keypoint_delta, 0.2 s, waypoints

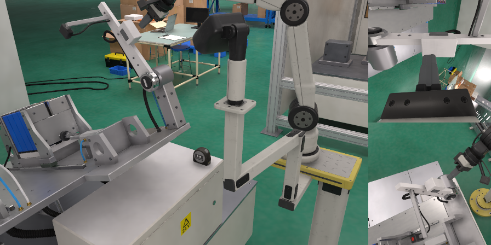R -141 181 1149, -67 67 32, -61 -74 28, 0. Camera 1122, -1 43 90, 100 3 0

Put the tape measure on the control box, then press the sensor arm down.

R492508506503503499498497502
